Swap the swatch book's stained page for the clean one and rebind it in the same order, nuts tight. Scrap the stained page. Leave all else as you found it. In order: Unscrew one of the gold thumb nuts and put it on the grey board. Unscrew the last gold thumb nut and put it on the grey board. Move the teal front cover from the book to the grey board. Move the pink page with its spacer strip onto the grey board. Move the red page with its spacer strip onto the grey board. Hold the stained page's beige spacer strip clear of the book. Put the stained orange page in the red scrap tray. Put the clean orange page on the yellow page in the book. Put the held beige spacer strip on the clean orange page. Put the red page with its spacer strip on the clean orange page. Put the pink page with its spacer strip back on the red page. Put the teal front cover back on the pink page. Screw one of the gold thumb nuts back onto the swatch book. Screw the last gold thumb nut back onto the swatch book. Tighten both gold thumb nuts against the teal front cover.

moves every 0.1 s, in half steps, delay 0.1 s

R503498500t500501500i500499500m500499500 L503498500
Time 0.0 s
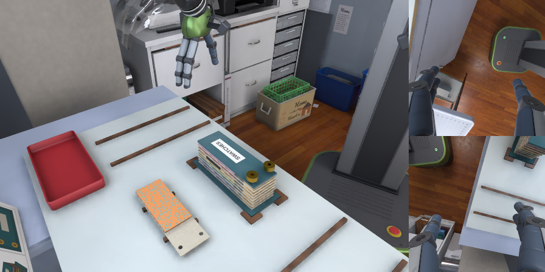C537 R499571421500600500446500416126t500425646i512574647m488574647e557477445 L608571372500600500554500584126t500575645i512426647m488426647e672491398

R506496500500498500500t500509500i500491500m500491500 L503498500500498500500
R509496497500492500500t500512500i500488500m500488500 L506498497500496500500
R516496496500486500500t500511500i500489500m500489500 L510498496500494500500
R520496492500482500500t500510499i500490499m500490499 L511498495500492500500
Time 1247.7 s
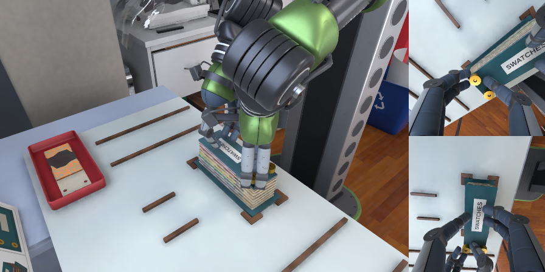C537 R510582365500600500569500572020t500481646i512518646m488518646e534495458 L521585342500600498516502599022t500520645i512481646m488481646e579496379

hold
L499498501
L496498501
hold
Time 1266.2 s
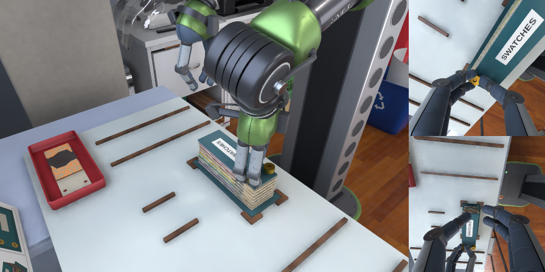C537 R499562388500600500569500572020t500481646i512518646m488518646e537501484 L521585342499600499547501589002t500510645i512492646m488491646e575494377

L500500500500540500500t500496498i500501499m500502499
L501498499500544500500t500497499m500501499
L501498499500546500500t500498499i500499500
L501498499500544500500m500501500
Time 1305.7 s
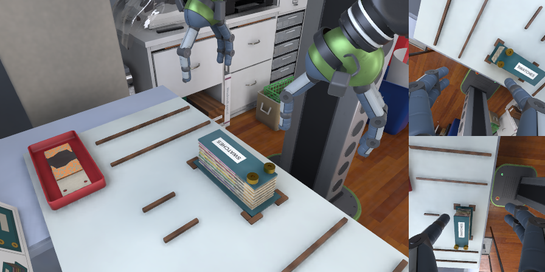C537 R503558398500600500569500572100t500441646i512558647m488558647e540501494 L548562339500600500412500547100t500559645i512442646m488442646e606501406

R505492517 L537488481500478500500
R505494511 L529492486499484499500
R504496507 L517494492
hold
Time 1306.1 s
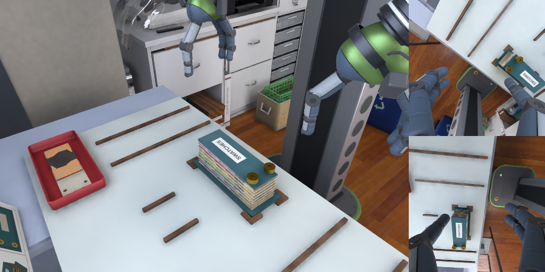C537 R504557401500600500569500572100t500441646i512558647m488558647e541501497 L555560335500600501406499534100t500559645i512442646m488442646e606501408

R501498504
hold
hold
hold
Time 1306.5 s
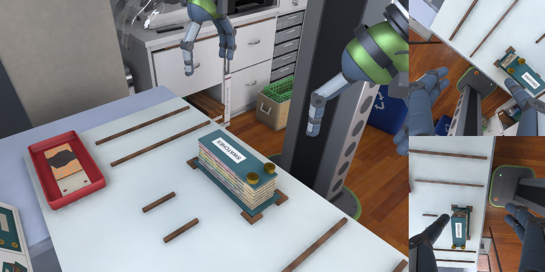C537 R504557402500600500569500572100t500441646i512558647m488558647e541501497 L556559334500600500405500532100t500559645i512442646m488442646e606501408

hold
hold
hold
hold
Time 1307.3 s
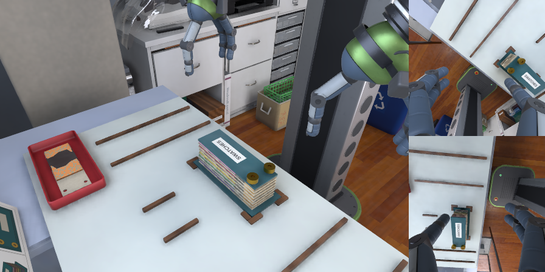C537 R504557402500600500569500572100t500441646i512558647m488558647e541501497 L556559334500600500405500533100t500559645i512442646m488442646e606501408

done
